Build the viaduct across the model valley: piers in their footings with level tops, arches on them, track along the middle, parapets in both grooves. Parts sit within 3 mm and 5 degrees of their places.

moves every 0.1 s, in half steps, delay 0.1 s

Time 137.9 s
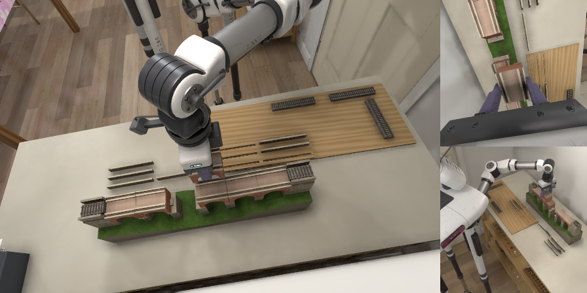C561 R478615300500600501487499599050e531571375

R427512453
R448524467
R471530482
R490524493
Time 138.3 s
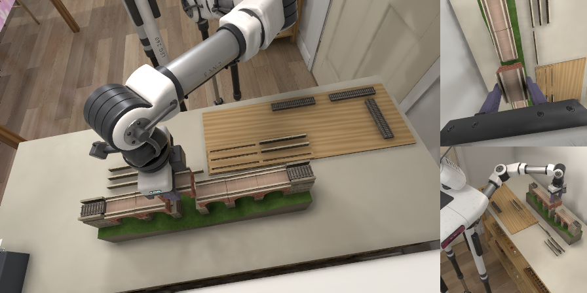C561 R465617293500600500486500599050e518573365

R498516498
R500508500
hold
hold
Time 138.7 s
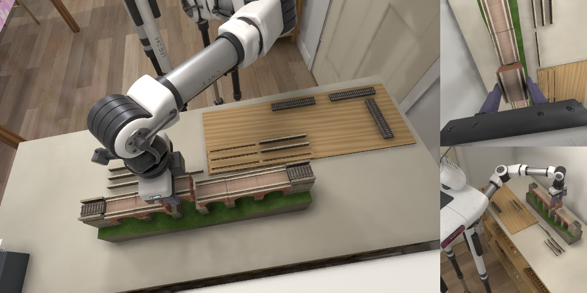C561 R464621292500600500486500599050e518575364

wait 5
R502504498
R502508498502500500500
R502510498
R500506500
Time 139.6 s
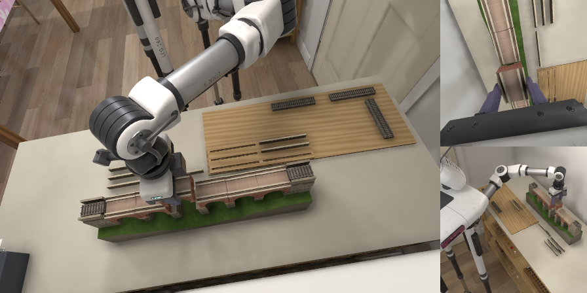C561 R464622291500600500486500599050e518575363

R500506500
R500506500
R500508500
R500508500
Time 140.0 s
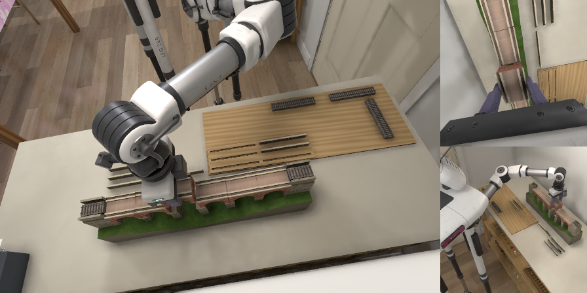C561 R464624291500600501486499599050e518576363

R500506500
hold
hold
hold
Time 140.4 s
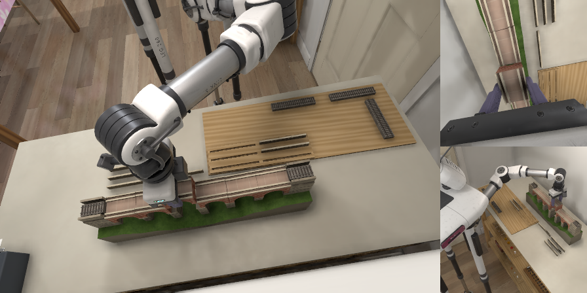C561 R464625291500600501486499599050e518576363

R500508500
R500518500
R500526500
R500526500
R500524500
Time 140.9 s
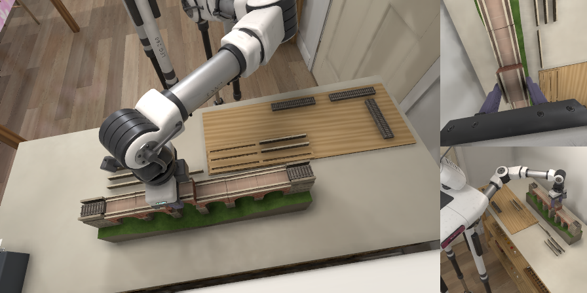C561 R464629291500600501486499599050e519578363

R500520500
R500518500
R500516500
R502514500
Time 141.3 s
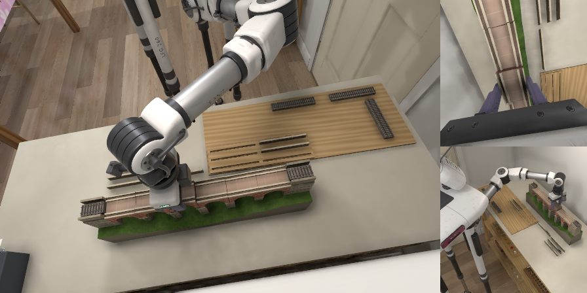C561 R464633291500600501486499599050e519580362

R502512500
R500508500
R500506500
hold
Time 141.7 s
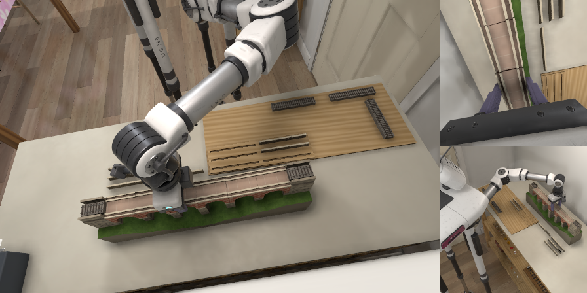C561 R464636291500600501486499599050e520581362

hold
hold
R500502500500500502514
R500502500500500502510
hold
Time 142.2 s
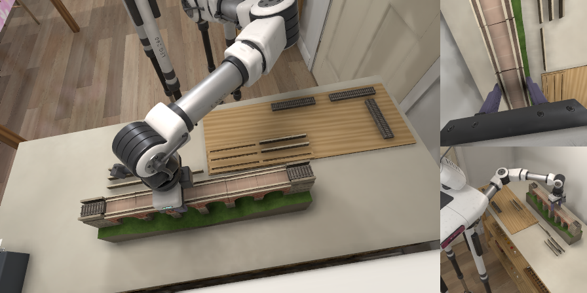C561 R464636291500600500486500599050e520581362

hold
hold
hold
R500490500
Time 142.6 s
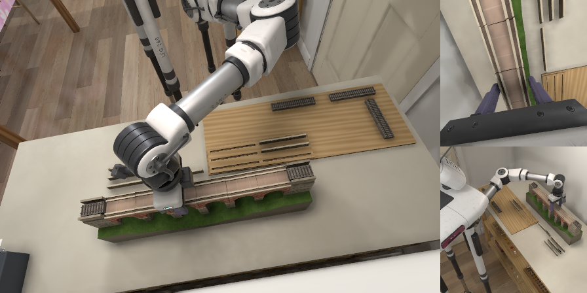C561 R464636291500600501486499599060e520581362

R500472500
R506452506
R517436519
R536444540
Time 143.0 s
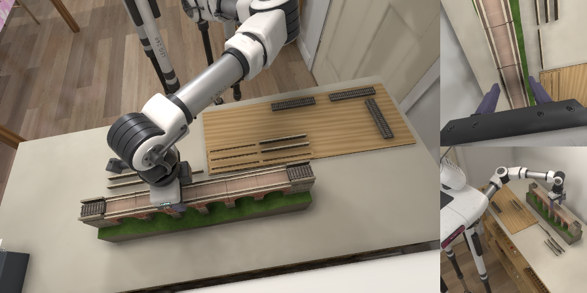C561 R464631292499600501486499599060e520579363

R556468562500502498500
R569494575
R573512579
R571526579
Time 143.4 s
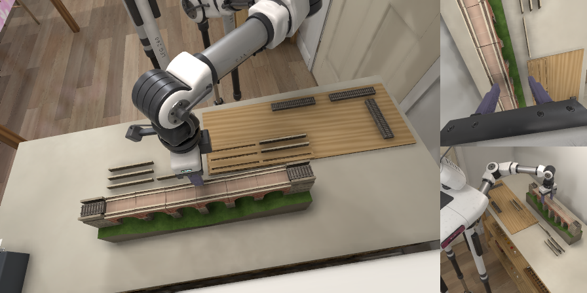C561 R475623303500600500487500599060e531574374

R569534577
R569538577
R569540577
R569540575
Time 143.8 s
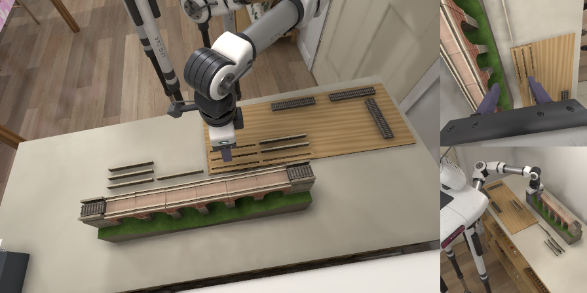C561 R492630321500600500487500599060e546576390

R569540575
R567540574
R567540574502502500500
R569540575
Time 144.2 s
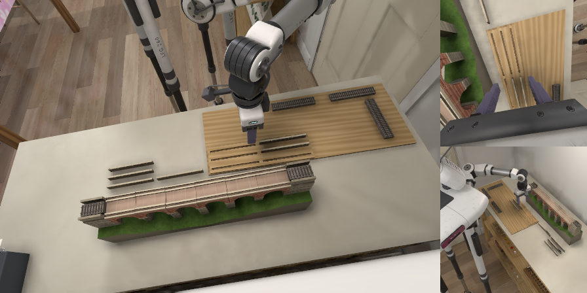C561 R506639337500600500487500599060e557581409

R569542575
R569542575
R567540574
R567540574500500498500
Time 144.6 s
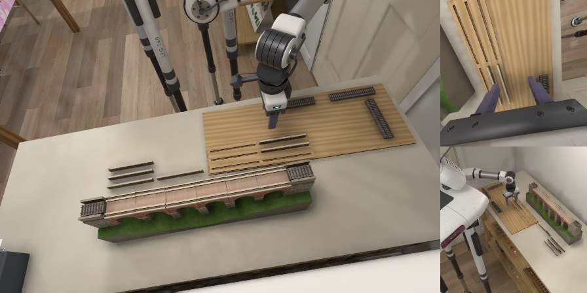C561 R521647353499600500488500599060e563587430

R567540574
R564538570
R558534564
R547528551
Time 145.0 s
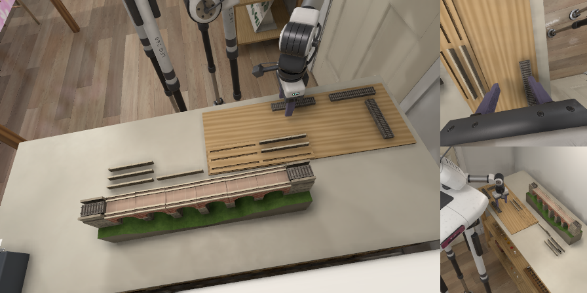C561 R535656367500600500488500599060e563593452

R534518536
R521512523
R511506513
R506502506
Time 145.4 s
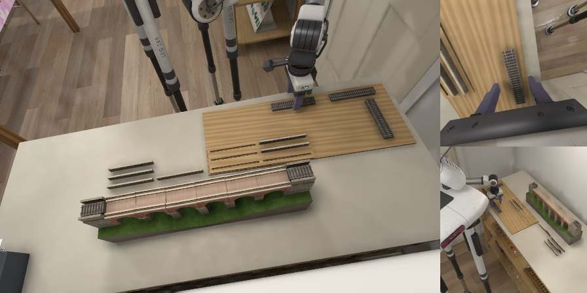C561 R541659374500600500488500599060e561595463

hold
hold
R500500500500502500500
hold
hold
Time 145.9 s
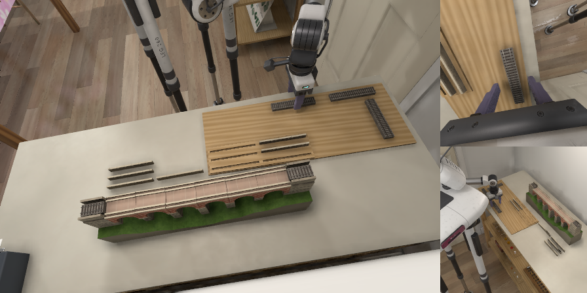C561 R542659375500600500489500599060e560596464

R500510500500500500495
R500522500
R500524500
R500520500
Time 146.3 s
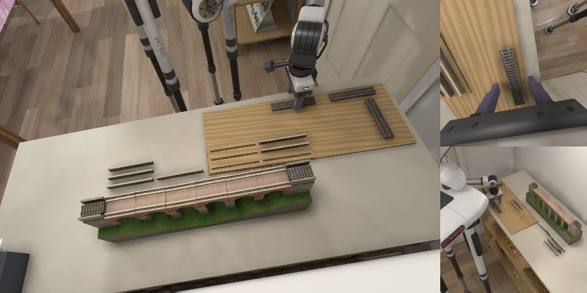C561 R542662375500600500489500599060e561597464

R500514500500500500495
R500510500
R500504500500500500495
hold
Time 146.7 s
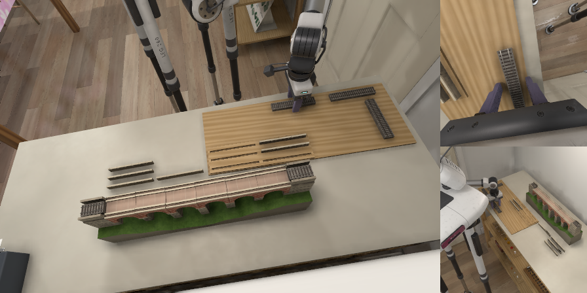C561 R542665375500600500489500599050e561598463

R500500500500500500495
hold
R500500500500500500495
hold
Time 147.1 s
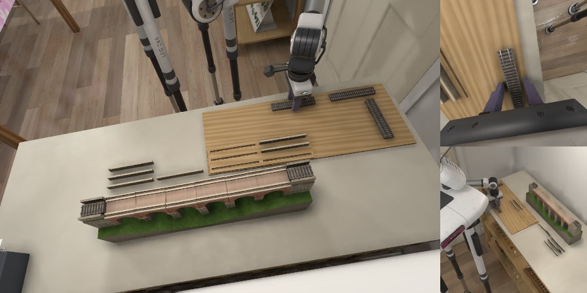C561 R541665375500600500489500599040e561598463

hold
R500500500500500500495
hold
R500500500500500500495
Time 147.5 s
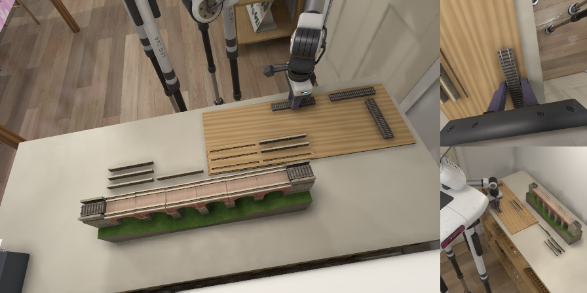C561 R541665375500600500489500599030e561598463

hold
R500500500500500500495
hold
hold
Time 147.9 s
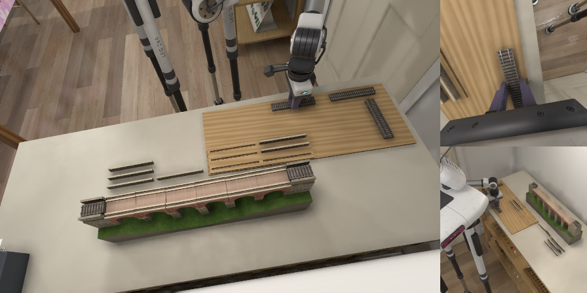C561 R541665375500600500489500599025e561598463

hold
R500490500
R498474498
R495454488
R486438471
R477432452
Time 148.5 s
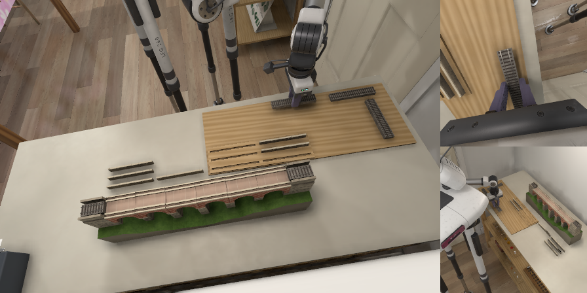C561 R541660374500600500489500599025e561596462

R468434434
R463440421
R461446415
R459452413500498500500
